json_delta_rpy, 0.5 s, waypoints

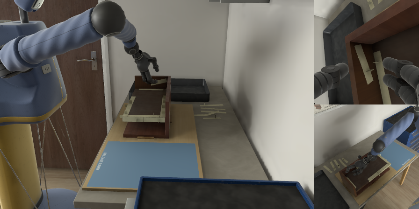R 686 203 224, 41 57 -71, -23 -69 -69, 57, tips 0 -41 176, 15 36 179, -15 40 179. Base. Camera 815 -1462 649, -6 94 -34, 100 7 0

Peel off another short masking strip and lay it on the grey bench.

{"arm": {"position": {"x": -2.4, "y": -5.3, "z": -13.2}, "thumb": {"thumb_x": 0.0, "thumb_y": 1.9, "thumb_z": 1.1}, "index": {"index_x": 0.0, "index_y": 0.4, "index_z": -0.3}, "middle": {"middle_x": 0.0, "middle_y": -1.8, "middle_z": -0.2}}}
